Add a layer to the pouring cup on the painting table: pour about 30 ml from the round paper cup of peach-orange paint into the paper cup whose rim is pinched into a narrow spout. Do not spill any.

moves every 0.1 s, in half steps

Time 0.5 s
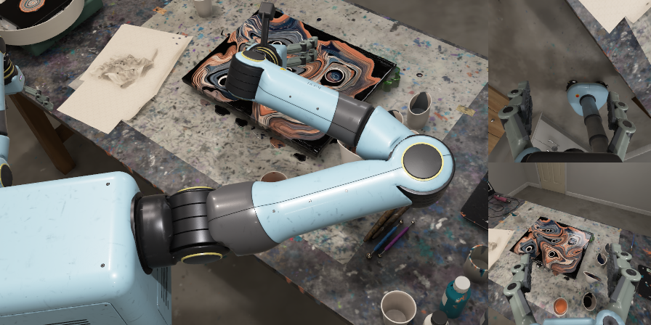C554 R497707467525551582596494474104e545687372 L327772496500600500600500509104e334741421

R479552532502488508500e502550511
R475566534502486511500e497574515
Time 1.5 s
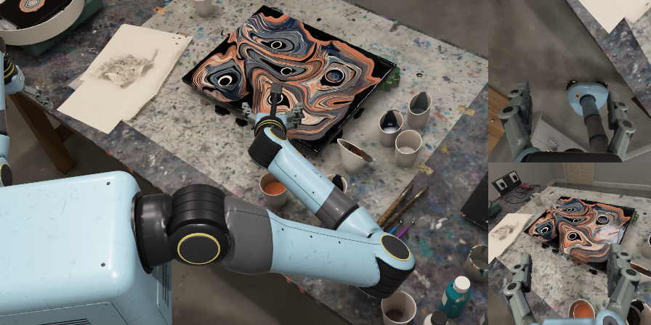C554 R487766472502548588598515490104e533740359 L327771496500600500600500509104e334741421

R494644429497500501500
R494634417494502498500
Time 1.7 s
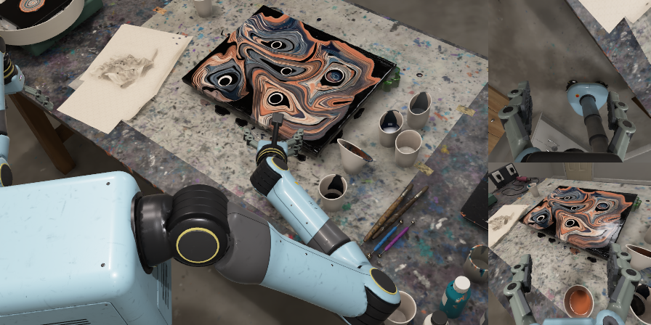C554 R487781464502549587598514490104e526749348 L327771496500600500600500509104e334741421

R494622410492502495500
R492606406493502493500
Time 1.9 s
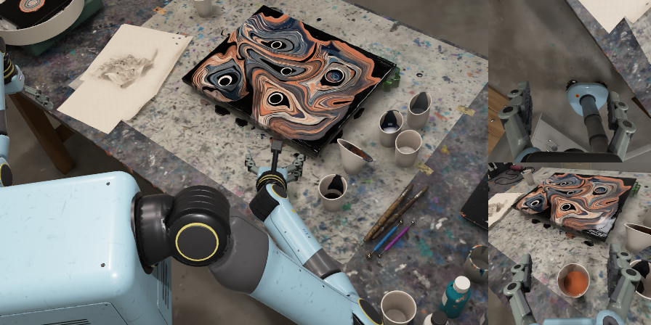C554 R486790457504550586599512489104e519754336 L327771496500600500600500509104e334741421

R491592411493500493500
R490574420492500495500
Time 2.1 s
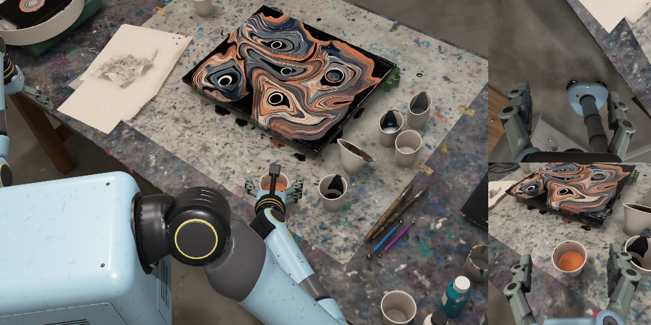C554 R485800447505552585599509488104e511756326 L327771496500600500600500509104e334741421

R493556434492500495500
R495540449493500496500
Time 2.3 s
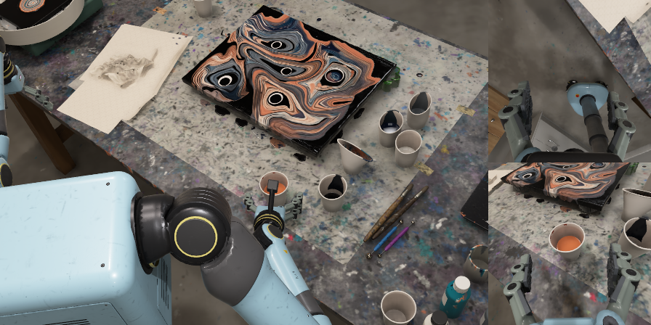C554 R484808438507555583599506488104e506756319 L327771496500600500600500509104e334741421

R496524469
R499510487
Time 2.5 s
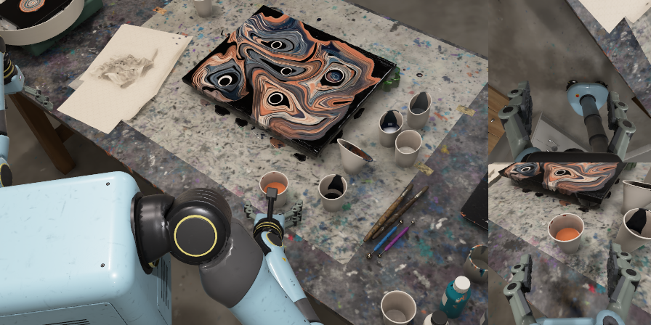C554 R484810435507555583599505488104e504755316 L327771496500600500600500509104e334741421

hold
hold
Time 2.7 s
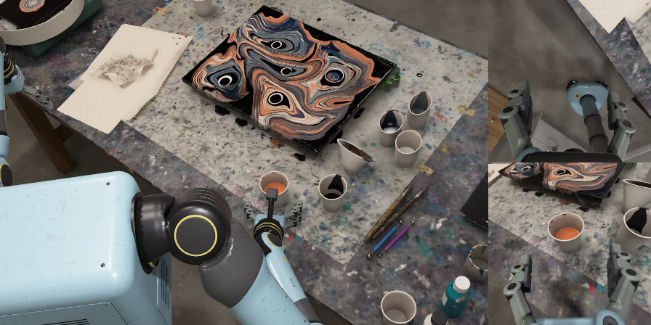C554 R484810436507556583599505488104e504755316 L327771496500600500600500509104e334741421

R499506509
R496516521
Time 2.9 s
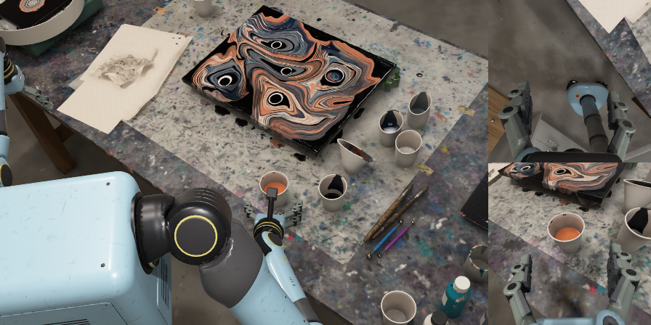C554 R484811437507555583599505488104e503756316 L327771496500600500600500509104e334741421

R497528538
R498538551497500501492
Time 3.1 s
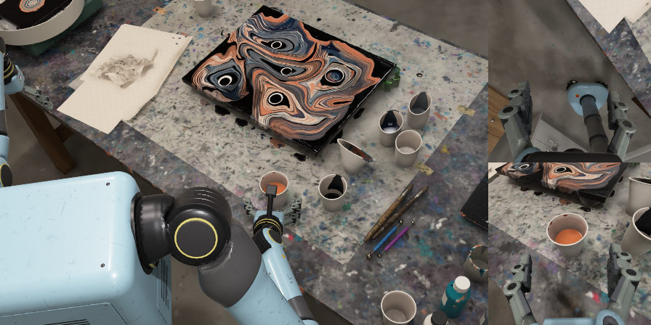C554 R483815442507556583599505488104e500760319 L327771496500600500600500509104e334741421

R502540556
R503536554500500500483
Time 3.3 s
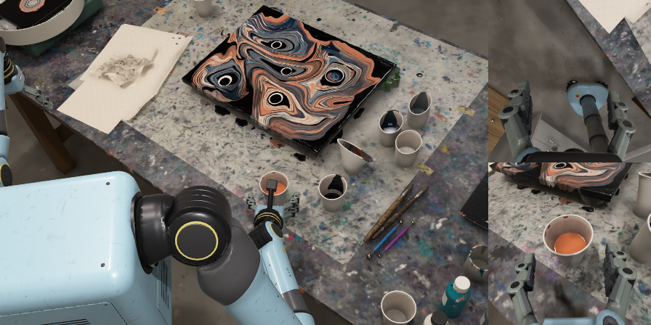C554 R484819448507556582599505488094e496765324 L327771496500600500600500509104e334741421

R503532547
R503526540500500500494
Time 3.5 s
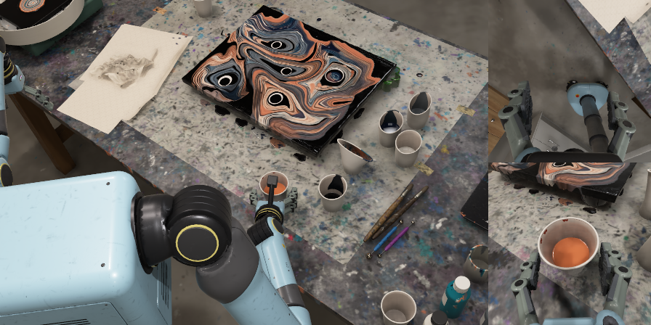C554 R484822453507556583599505488085e493769329 L327771496500600500600500509104e334741421

R504520531
R502514523
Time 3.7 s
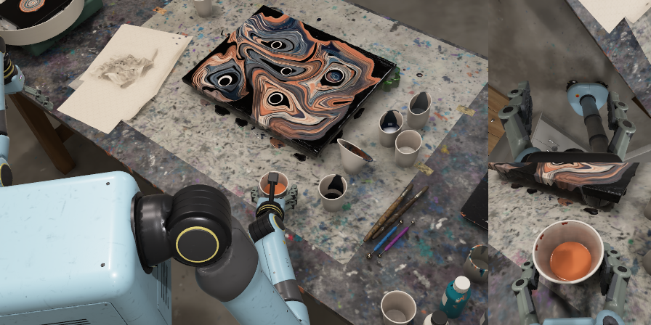C554 R485825456507556583599505488084e492771333 L327771496500600500600500509104e334741421

R500508512
hold
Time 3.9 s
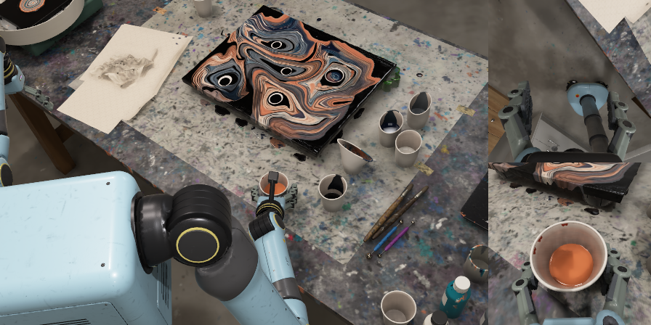C554 R484825457507556583599505488084e491771334 L327771496500600500600500509104e334741421

hold
R501498498500500500464
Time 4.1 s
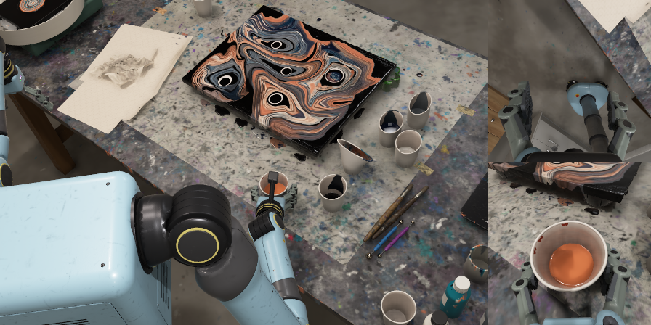C554 R484825457507556583599505488084e491771334 L327771496500600500600500509104e334741421

hold
hold
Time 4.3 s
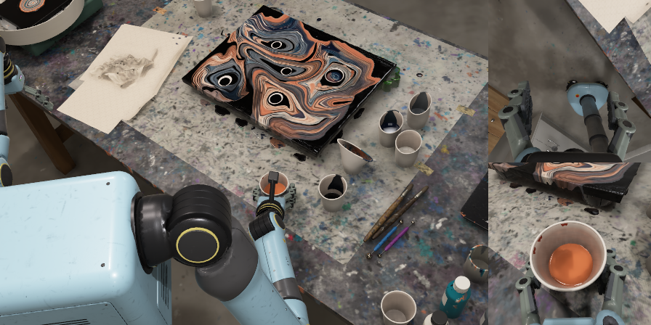C554 R485825457507556583599505488074e491771334 L327771496500600500600500509104e334741421

hold
hold
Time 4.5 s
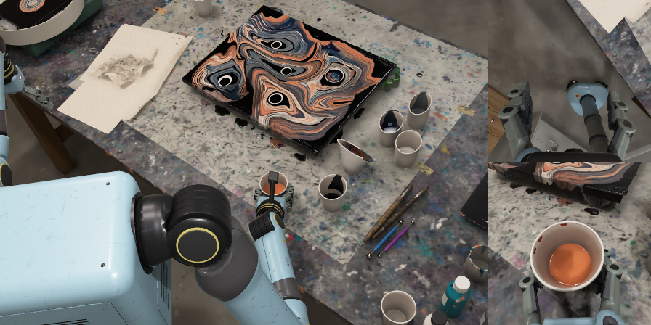C554 R485825457507556583599505488057e491771334 L327771496500600500600500509104e334741421

hold
hold
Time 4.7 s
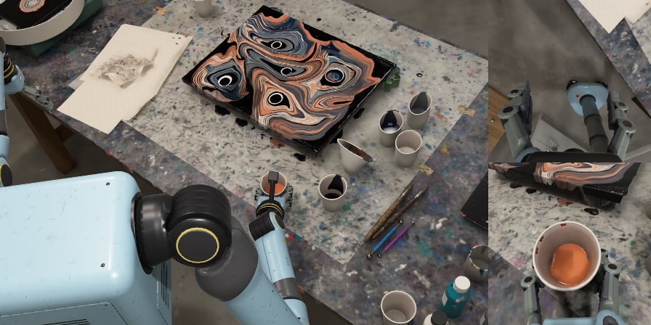C554 R484825457507556583599505488052e491771334 L327771496500600500600500509104e334741421

R500500500
hold
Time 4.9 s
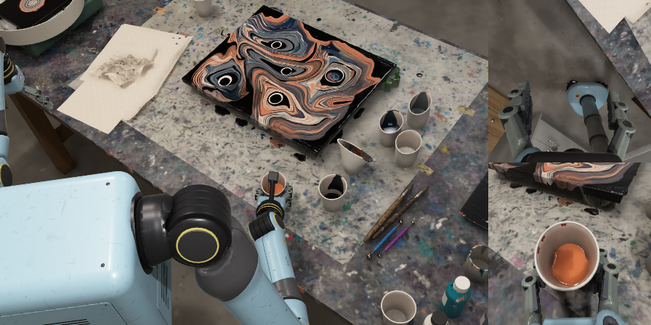C554 R484825457507556583599505488050e491771334 L327771496500600500600500509104e334741421

hold
R500490500
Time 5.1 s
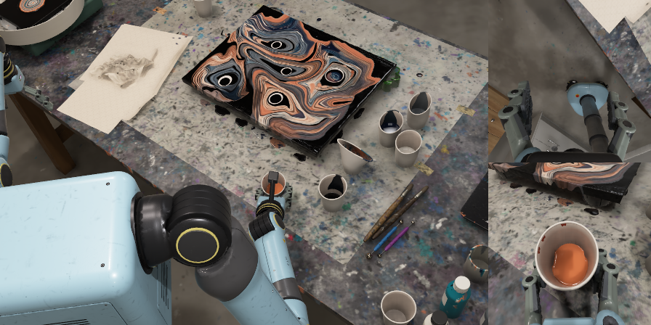C554 R485825457507556582599505488049e491771334 L327771496500600500600500509104e334741421

R500478500
R500460500
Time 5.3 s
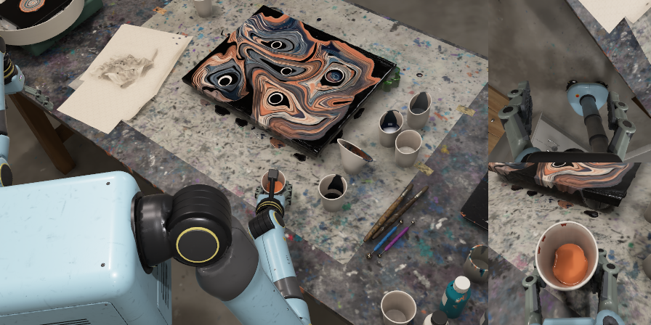C554 R485822457507556582599505488049e492771334 L327771496500600500600500509104e334741421

R500450500
R500456500
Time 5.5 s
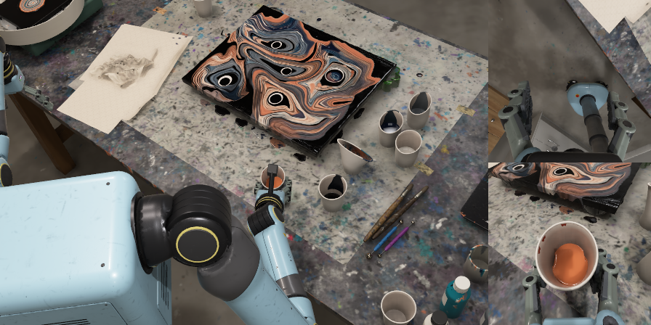C554 R484817457507556582599505488048e495769333 L327771496500600500600500509104e334741421

R500470500
R500484500
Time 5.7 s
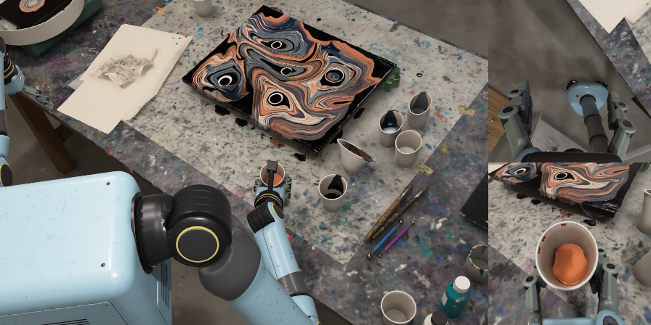C554 R485814457507556582599505488048e497769333 L327771496500600500600500509104e334741421

R500494500500500500500
hold
hold
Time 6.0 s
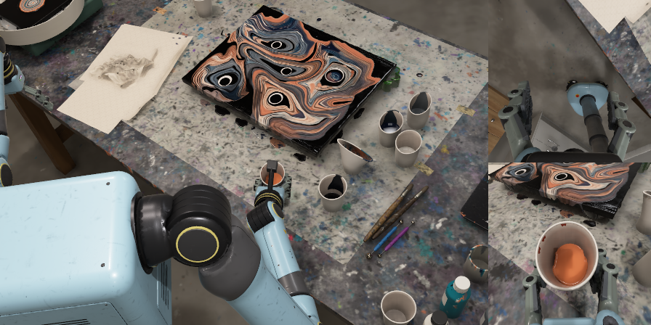C554 R485814457507556582599505488048e497768333 L327771496500600500600500509104e334741421

R500488500
R503476499500504500500
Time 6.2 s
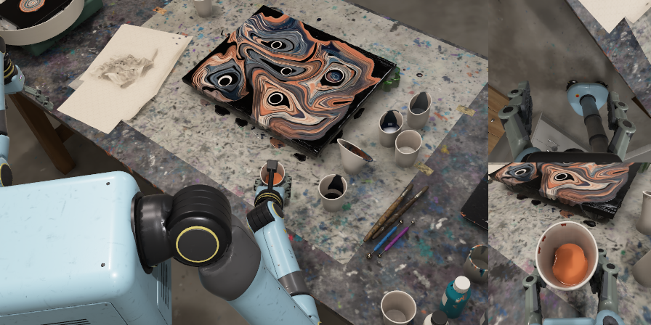C554 R485813457507556582599505488048e498768333 L327771496500600500600500509104e334741421

R509462501500512500500
R515450503500520500500
